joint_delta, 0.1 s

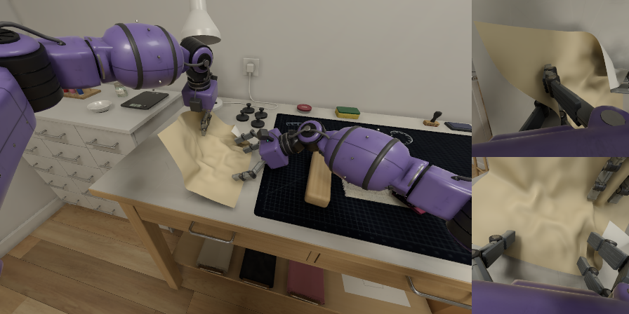R joints 95 43 -65 76 -58 45 -70, 667 148 20, 0 84 -54, 98 11 17, 128. L joints 119 70 -88 75 -90 76 38, 752 290 86, 24 10 -97, 10 -99 -8, 0. Torso joints 394. Camera 196 22 430, 75 21 -63, 26 -96 0

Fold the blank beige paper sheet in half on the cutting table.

R498496499492504507499500 L514467491496480525507501
